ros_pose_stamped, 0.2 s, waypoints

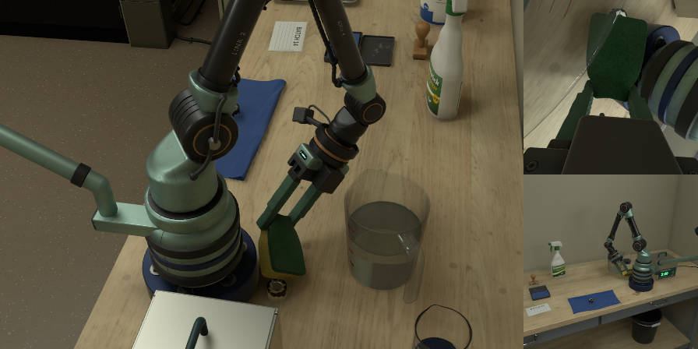R 73 -106 65, -36 52 -78, -50 60 63, 39. Camera -598 -287 825, 70 21 -69, 22 -97 -7
pose: {position: {x: 0.0734, y: -0.1063, z: 0.0650}, orientation: {x: 0.311, y: -0.890, z: -0.321, w: 0.088}}
gripper: {position: 0.0394}

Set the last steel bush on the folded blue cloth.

pose: {position: {x: 0.0781, y: -0.1015, z: 0.0660}, orientation: {x: 0.335, y: -0.882, z: -0.318, w: 0.096}}
gripper: {position: 0.0368}
